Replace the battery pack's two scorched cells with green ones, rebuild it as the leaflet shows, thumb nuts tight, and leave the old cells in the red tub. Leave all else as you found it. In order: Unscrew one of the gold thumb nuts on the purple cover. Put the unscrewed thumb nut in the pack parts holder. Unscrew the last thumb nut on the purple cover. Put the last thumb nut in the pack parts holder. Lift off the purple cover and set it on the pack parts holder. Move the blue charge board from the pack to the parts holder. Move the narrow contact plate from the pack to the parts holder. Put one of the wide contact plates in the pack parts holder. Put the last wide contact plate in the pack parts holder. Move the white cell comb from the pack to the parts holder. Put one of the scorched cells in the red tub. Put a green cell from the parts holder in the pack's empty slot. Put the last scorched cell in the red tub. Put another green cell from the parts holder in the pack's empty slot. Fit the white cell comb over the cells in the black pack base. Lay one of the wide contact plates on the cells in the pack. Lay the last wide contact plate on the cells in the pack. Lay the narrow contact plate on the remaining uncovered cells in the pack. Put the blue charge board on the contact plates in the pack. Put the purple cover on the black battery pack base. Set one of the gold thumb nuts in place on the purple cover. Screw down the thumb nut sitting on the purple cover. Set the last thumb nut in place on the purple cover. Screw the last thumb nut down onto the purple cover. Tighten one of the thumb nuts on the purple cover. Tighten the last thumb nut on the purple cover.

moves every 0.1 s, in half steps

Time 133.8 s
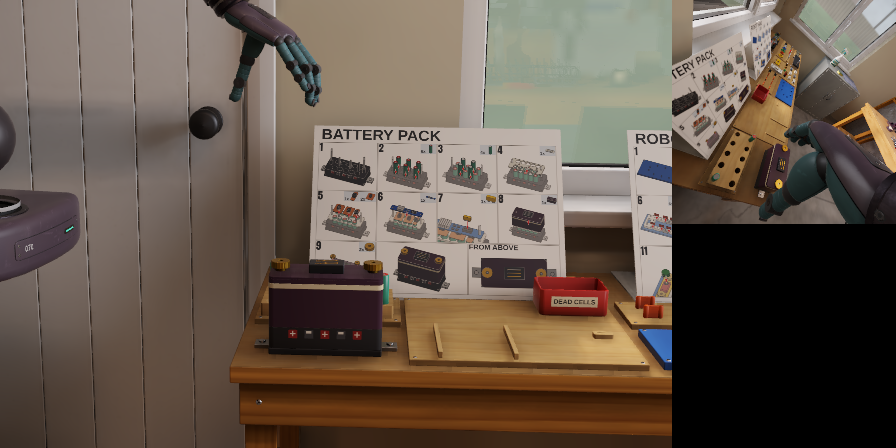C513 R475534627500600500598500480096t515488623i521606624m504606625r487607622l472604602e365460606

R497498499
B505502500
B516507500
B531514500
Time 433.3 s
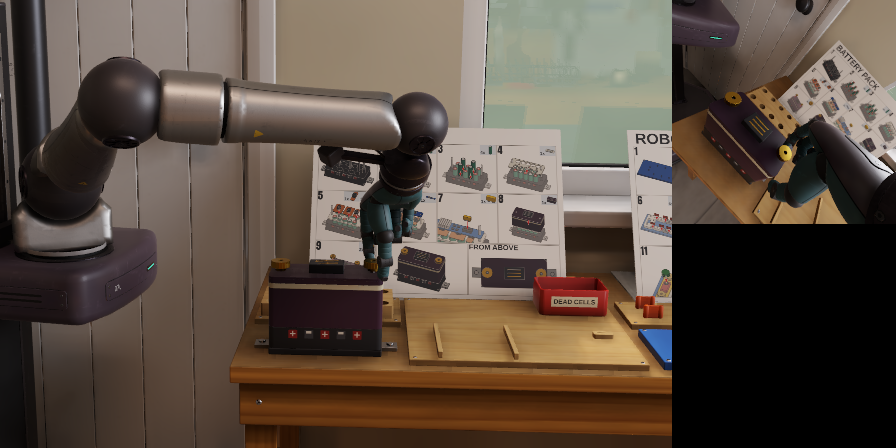C513 R513587589500600500479500598034t515516624i515585625m506543574r490541566l479539560e438529543

R523498459i500491500
R492498467i501489500
R465500481i502489500
R448500503i502492500
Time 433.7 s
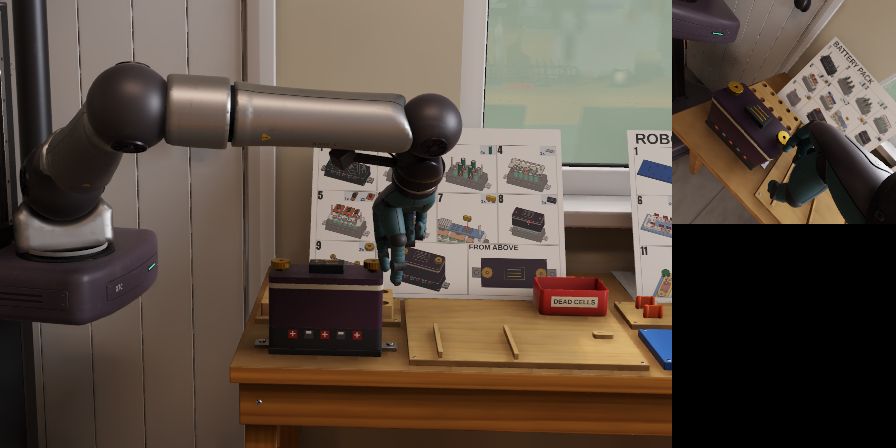C513 R515587584500600500480500598029t515515624i514575625m506543574r490541566l479539560e438529543

R440500523
R452500537i501504501
R473500542i500508501e490496497
R504500533i500509501
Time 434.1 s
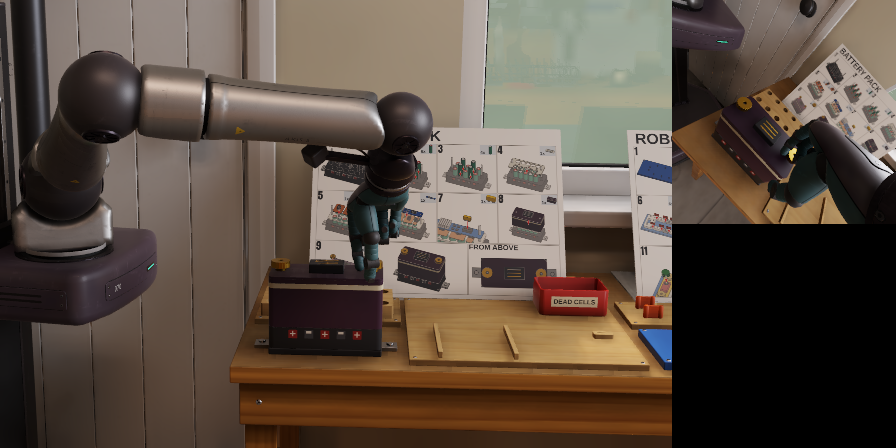C513 R508587587500600500480500598027t515516624i516571625m506543574r490541566l479539560e432526541

R525500516i500505500
R526500505i499503500
hold
hold
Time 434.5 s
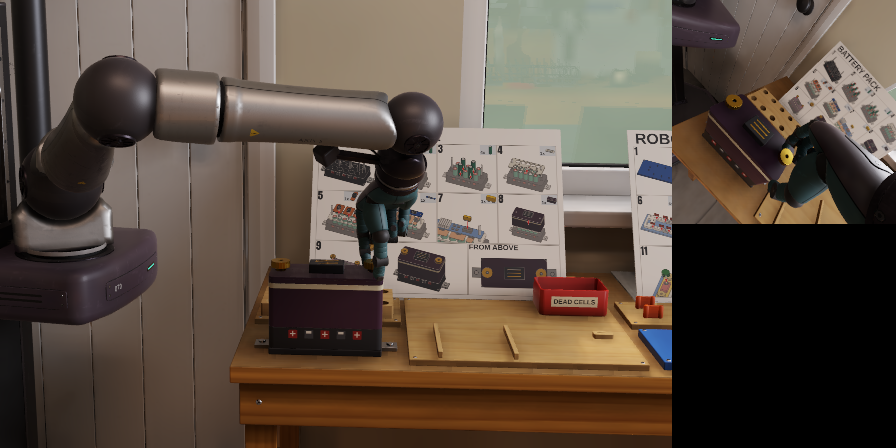C513 R511587590499600500479500598031t515516624i516580626m506543574r490541566l479539560e436528542

hold
R521498488i499497500
R539498474i499496499
R542498463
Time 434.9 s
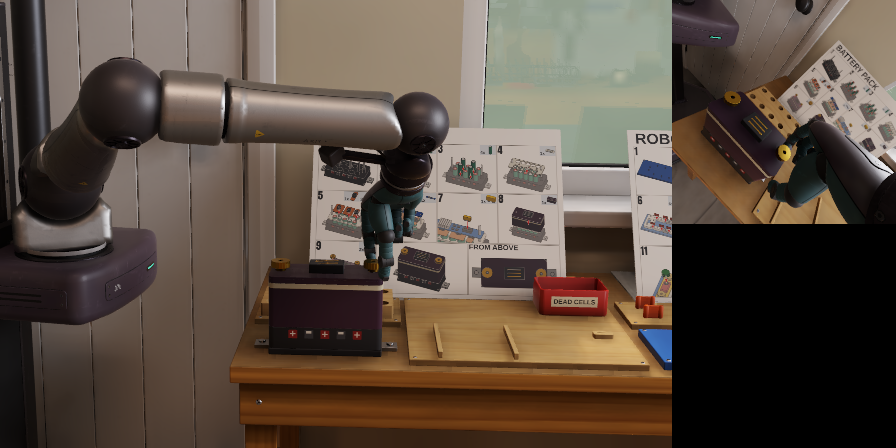C513 R514587589500600500479500598034t515515624i514585626m506543574r490541566l479539560e438529543

R523500459i500490499
R490500467i501490500
R464498484i501494500
R446498505i501499500
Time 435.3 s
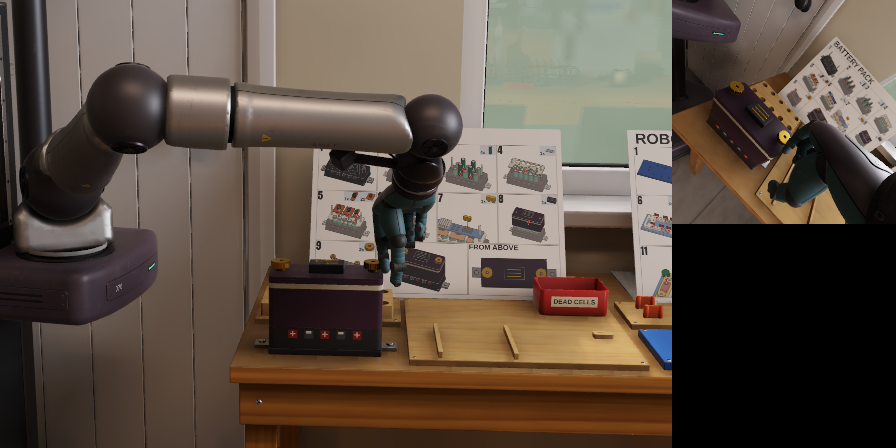C513 R515587583500600500480500598028t515515624i514573625m506543574r490541566l479539560e438529543

R443498524i501503501
R453500539i501508501
R474500544i500511502
R504500533i500510501
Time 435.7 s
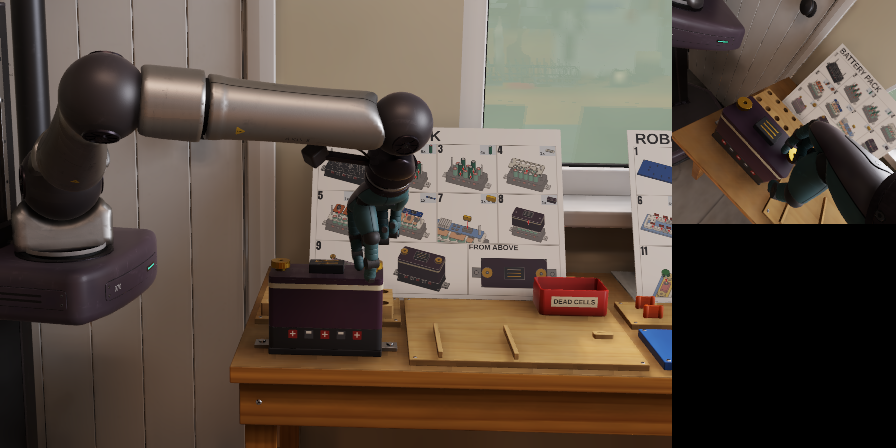C513 R507587588500600500480500598029t515516624i516576625m506543574r490541566l479539560e432526541

R527498515i500503500
R545500494i499499500e540520510
R549500477e542524510
R540500465e530522506
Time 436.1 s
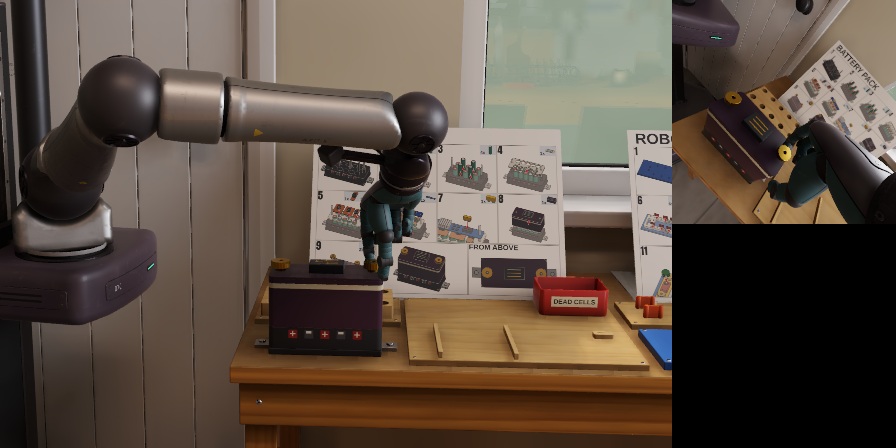C513 R513587589500600500479500598034t515515624i515586626m506543574r490541566l479539560e438528543

R523500459i500491499
R492500467i501488499
R467498480i502489499
R448498505i502492500
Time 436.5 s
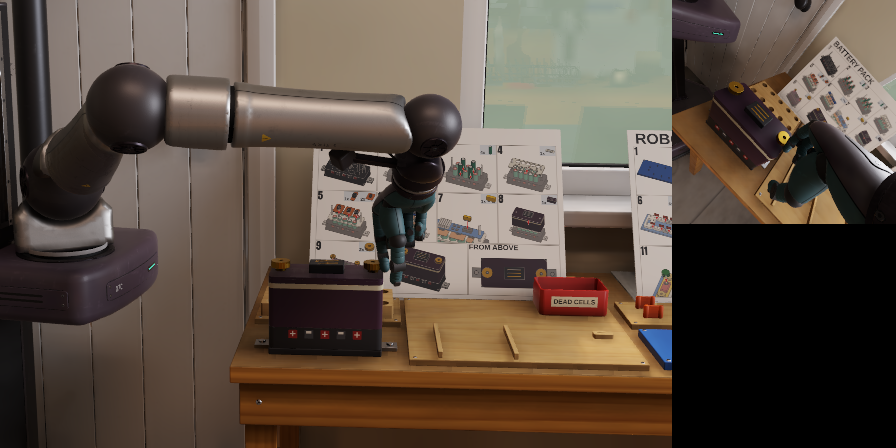C513 R515587584500600500480500598029t515515624i514575624m506543574r490541566l479539560e438529543

R443500524i502498500
R452500537i501503501
R473500542i500508501
R503500531i500510501
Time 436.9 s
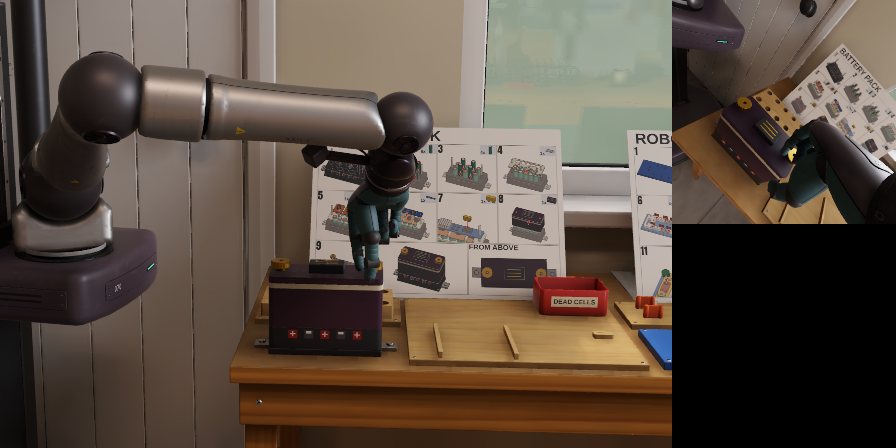C513 R507587588500600500480500598027t515516624i516572625m506543574r490541566l479539560e432526541

R523500517i499505501
R526500505
hold
hold
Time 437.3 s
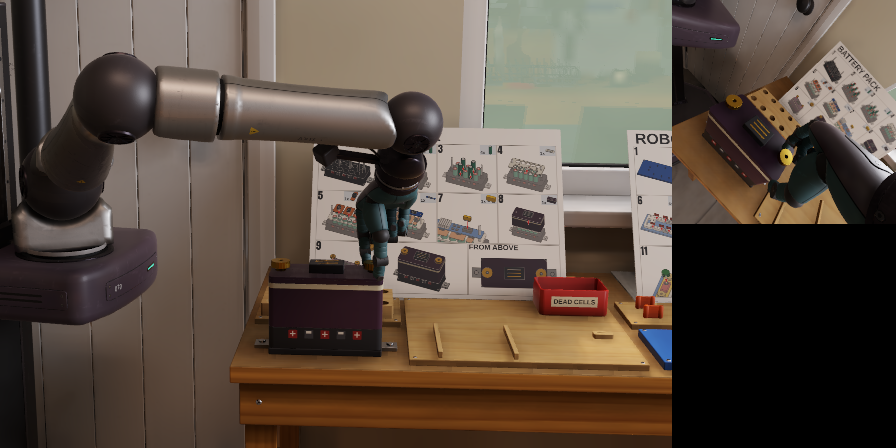C513 R511587590500600500479500598031t515516624i515580626m506543574r490541566l479539560e436527543

Ri499497499
hold
R503498497
R521498488i500496499
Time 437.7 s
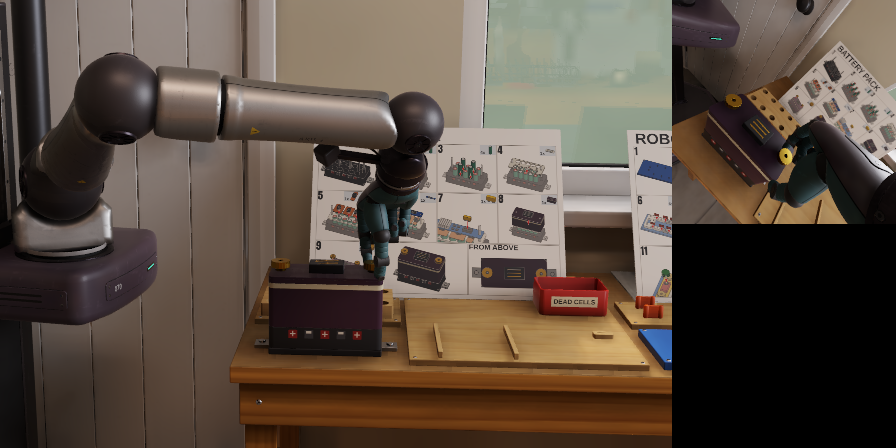C513 R511587590500600500479500598031t515515624i515580625m506543574r490541566l479539560e436527543

R538498475
R538500464i500493500
R520500458i500489500
R490498467i501488500e488508490
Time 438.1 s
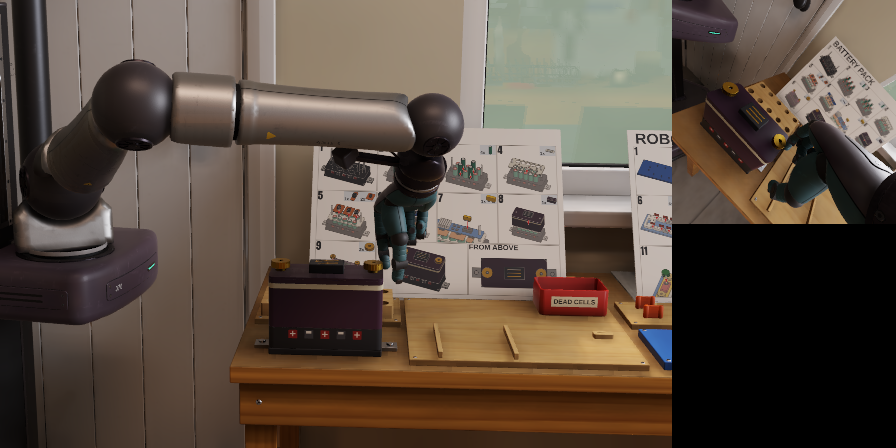C513 R517587586500600500479500598031t515515624i514580625m506543574r490541566l479539560e440529544

R463498482
R449498506i500501500
R444498521i501505501
R458486524i500508501
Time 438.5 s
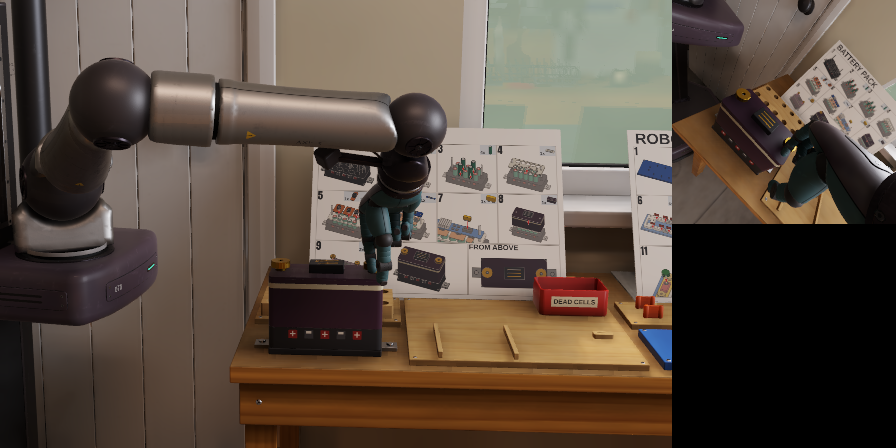C513 R510587584500600500480500598026t515516624i515569624m506543574r490541566l479539560e434528541

R477474519i500511501
R497464520i499509500
R505464524i500502500
R507474523i500499500
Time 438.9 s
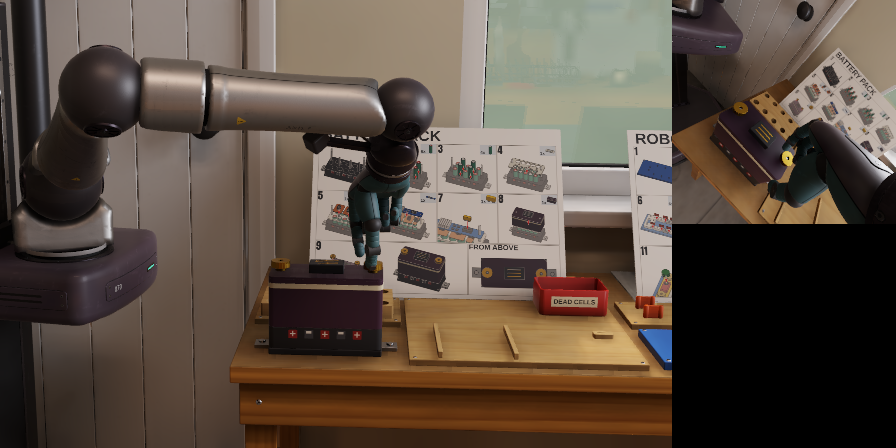C513 R508582588500600500479500598031t515516624i515580625m506543574r490541566l479539560e432525542

Ri500498500
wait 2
R498498501
hold
Rt500497501i501504501m500500504
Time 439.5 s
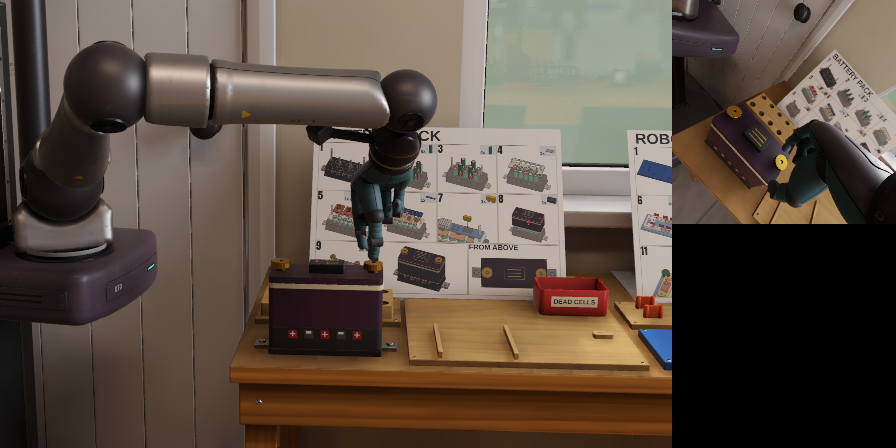C513 R509580590500600500479500598031t515515624i515578625m506543574r490541566l479539560e433524543

Rt500489502i503513502m499505523
Rt500480501i505521500m499524542
Rt500478498i506521498m500555543
Rt500484497i506514497m501555525
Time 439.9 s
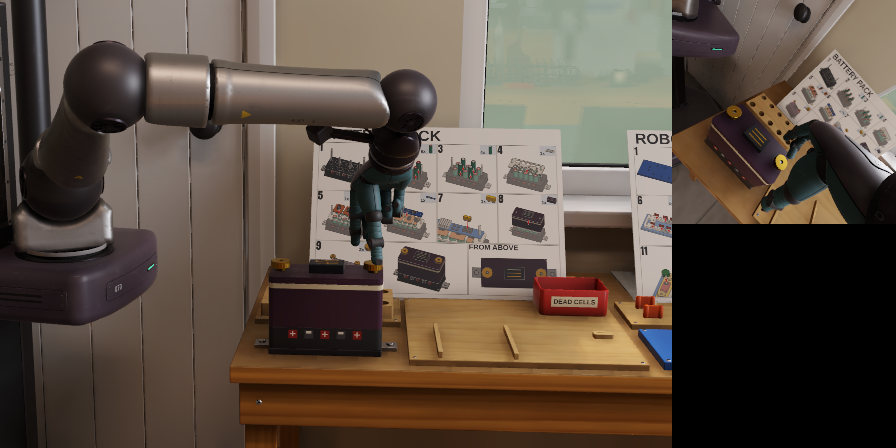C513 R509580590500600500479500598084t515493624i521602625m505582624r490541566l479539560e433524543

Rm501535506
Rm501515500
hold
Rt500505501i500492501m500492500
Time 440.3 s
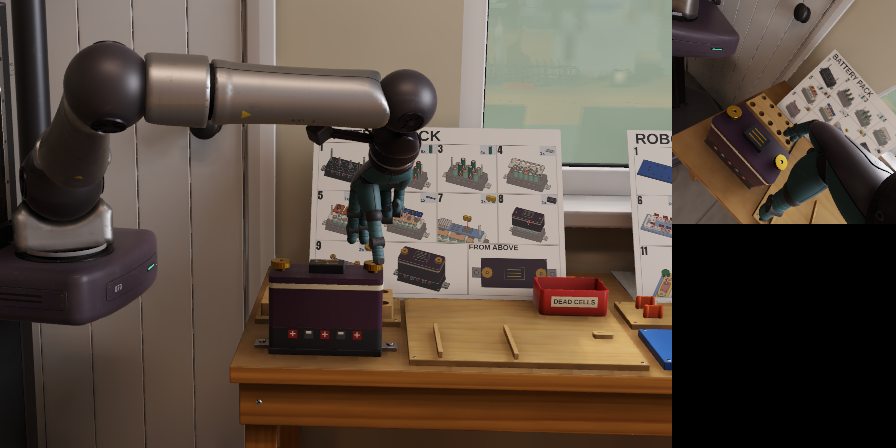C513 R509580590500600500479500598096t515488623i524606624m506606625r490541566l479539560e433524543

R499498503500492500500t500512502i500484502m500488500
R500498506500484500500t500515501i500486501m500488500
R501500508500476500500t500512500i500489500m500488500
R502500510500474500500t500510500i500490500m500488500
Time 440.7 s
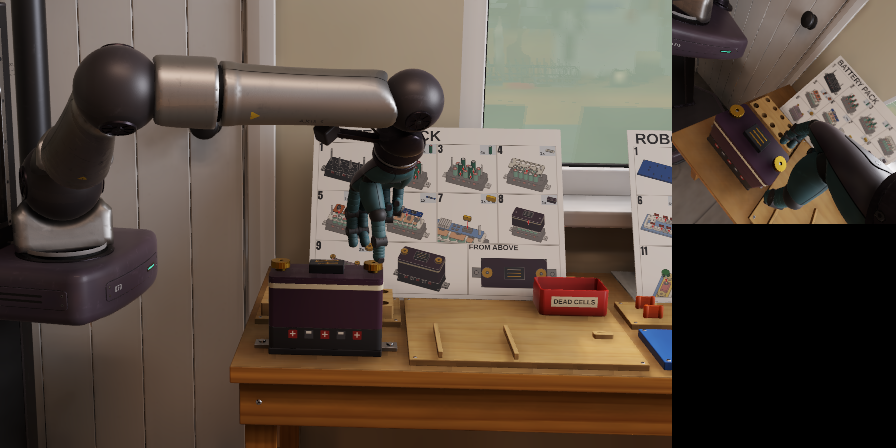C513 R509580590500600500472500596072t515503625i524589626m506591625r490541566l479539560e435525544

R501500508500474500500t500512500i500490500m500488500
R501500508500476500500t500512500i500490500m500489500
R501500508500476500500t500509500i500496500m500495500
R501500508500476500500t500502500i500496500m500496500
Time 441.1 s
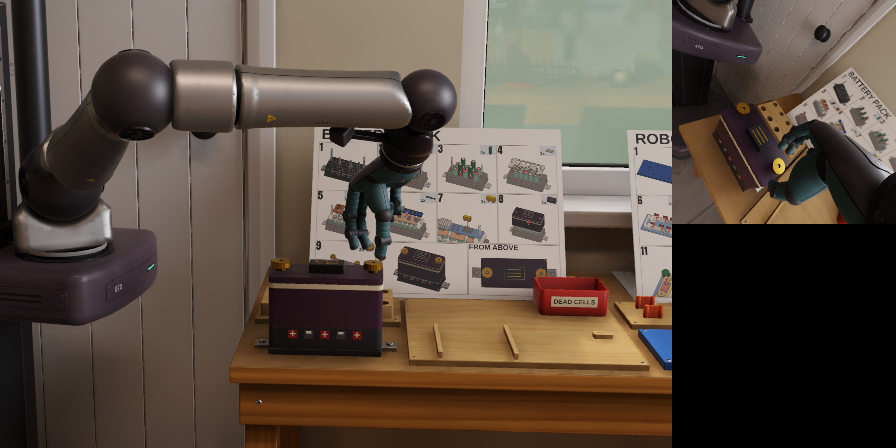C513 R510581592500600500456500590045t515517625i524577626m506577625r490541566l479539560e440526546

R502498510500474500500t500498500i500499500m500499500
R502498510500474500500t500503499i500496499m500497499r500500499l500501499
R501500508500474500500t500502500i500499500m500499500r500499500e528514511
R501500508500476500500t500505500i500497500m500497500r500500499e528514511
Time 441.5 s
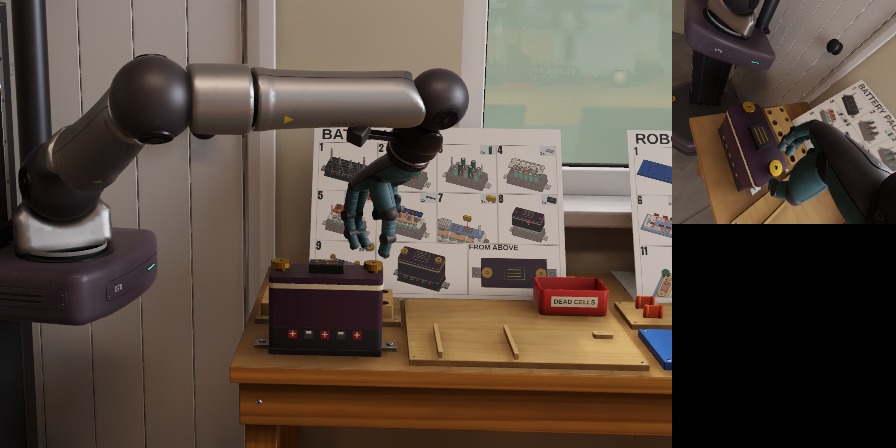C513 R510581593500600500445499583042t515518624i524574625m506575625r490540566l478539559e444528548

R501500508499476498500t500501500i500501500m500501500r499500500l500500501e525512510
R500500506499478498500m500501500
R500504504498484501500t500499500
R500506504t500499500
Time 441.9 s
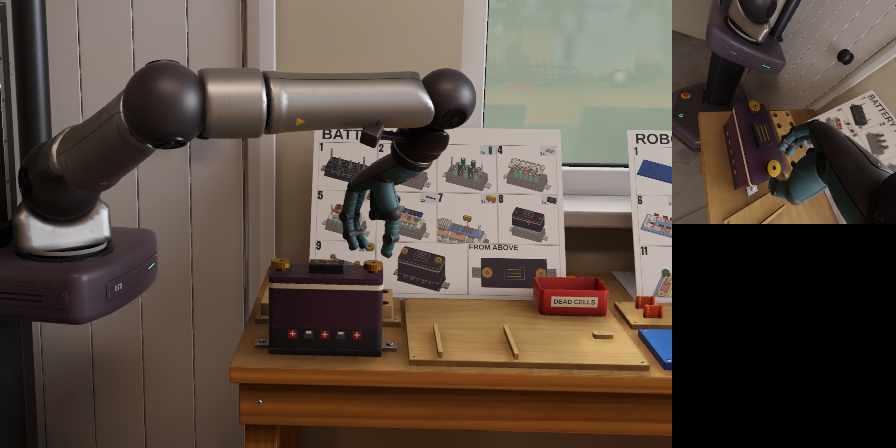C513 R511581594500600500434500575041t515519624i524575625m506575625r489540566l478539560e448529549

R499508503r501500500
R498508501
R498508501
R498510501
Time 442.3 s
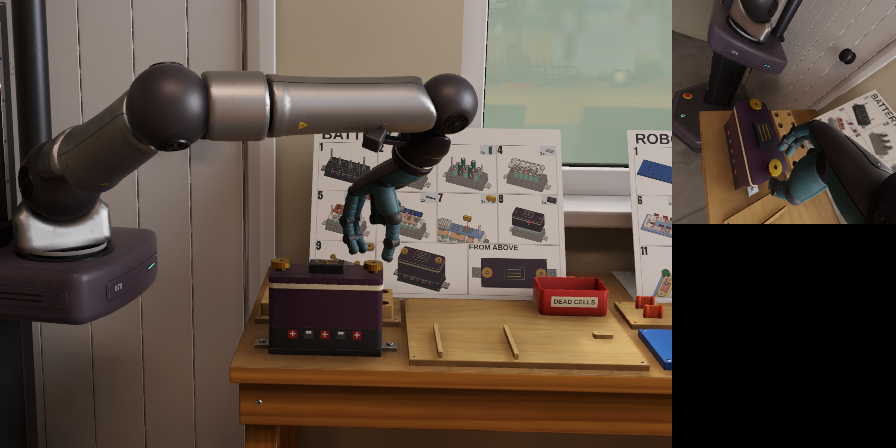C513 R511583594500600500433500575042t515519624i524575625m506575625r490540566l478539560e449530550

R498522501
R498532501
R498526501
R498514501
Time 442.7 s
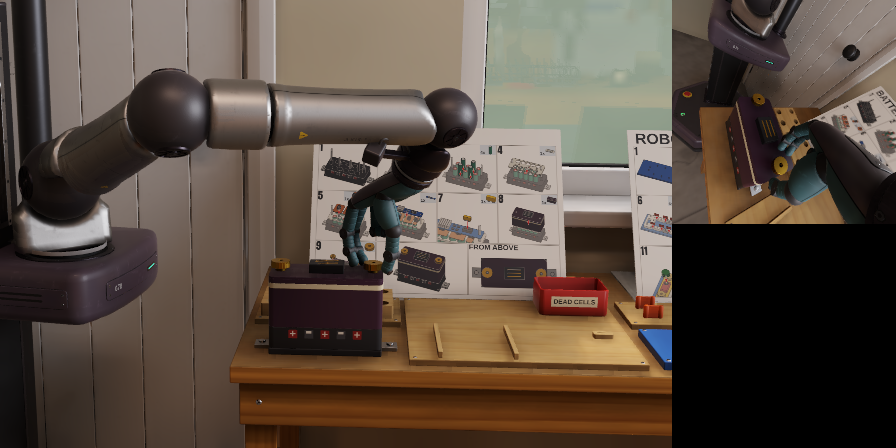C513 R511587595499600500433500575042t515519624i524575625m506575625r490540566l478539560e449532549

hold
hold
hold
Rt500505500i500495500m500495500
hold
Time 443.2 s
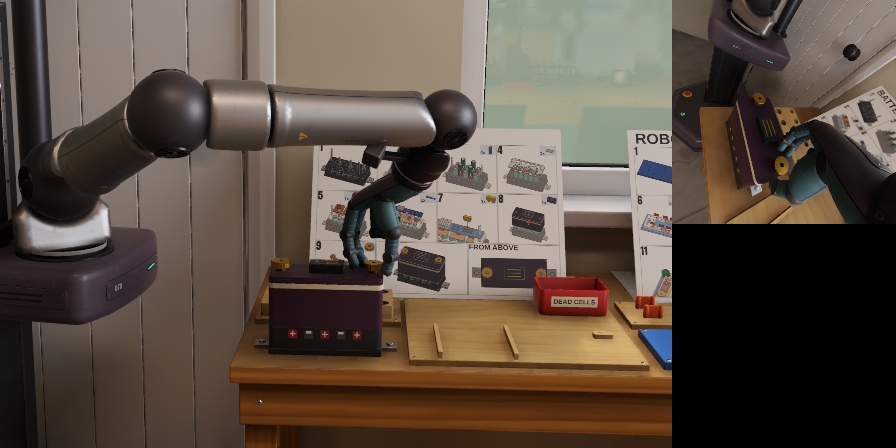C513 R511588595500600500433500575037t515521624i524573625m506573625r490540566l478539560e449532549

Rt500505500i500495500m500495500
Rt500504500i500495500m500495500
Rt500504500i500495500m500495500
Rt500504500i500495500m500495500
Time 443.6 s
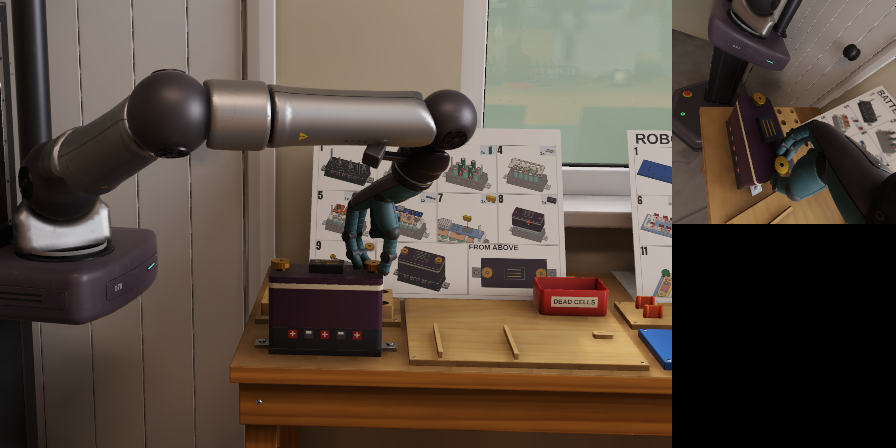C513 R511588595500600500433500575026t515525624i524566625m506566625r490540566l478539560e449532549

Rt500499500i500495500m500495500
Ri500495500m500495500
Ri500495500m500495500
Ri500495500m500495500
Rt501508499i499497499m500497499l501500499
Rt502520495i498492497m500492496r500500498l501500498
